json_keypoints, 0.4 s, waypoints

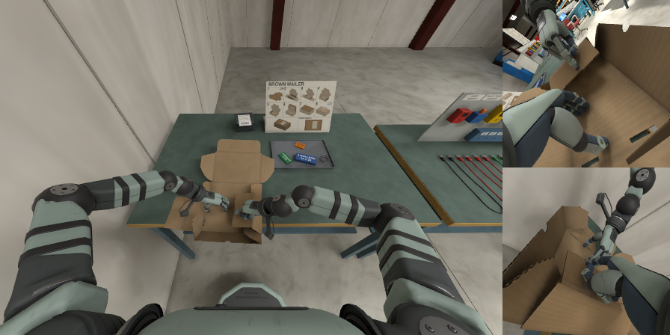R 407 10 914, 4 7 -100, 43 90 8, 0, tips 28 66 79, 24 94 101, 4 34 54, -8 32 50. L 458 151 874, -5 -1 -100, -13 99 -1, 58, tips 13 -3 104, 18 -74 105, 4 -73 104, -10 -75 102. Base. Head 0 50. Camera 127 1 1558, 64 0 -77, 0 -100 0
{"right": {"points": [402.8, 1.0, 1033.9, 403.0, 0.8, 913.5, 411.6, 18.8, 915.2], "thumb": [27.8, 65.9, 79.2], "index": [24.4, 93.9, 101.1], "middle": [4.3, 33.6, 53.7], "ring": [-8.1, 31.5, 49.7]}, "left": {"points": [463.9, 153.2, 993.8, 452.7, 190.2, 873.7, 462.7, 112.7, 874.3], "thumb": [13.2, -2.7, 103.9], "index": [17.6, -73.9, 105.3], "middle": [3.8, -73.1, 103.9], "ring": [-10.3, -74.9, 102.3]}, "base": [0.0, 0.0, 0.000], "head": [0.002, 0.873]}

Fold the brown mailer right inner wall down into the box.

{"right": {"points": [393.2, -68.6, 1080.9, 401.1, -50.6, 962.1, 409.5, -33.1, 967.0], "index": [25.1, 92.5, 101.3], "middle": [4.3, 33.5, 53.2], "ring": [-8.5, 31.4, 49.8]}, "left": {"points": [463.1, 156.9, 982.6, 450.6, 191.7, 862.3, 461.3, 116.6, 863.4], "thumb": [12.3, -5.4, 104.0], "index": [17.6, -74.1, 105.3], "middle": [3.1, -73.4, 105.2], "ring": [-10.4, -74.7, 102.3]}, "head": [-0.016, 0.858]}
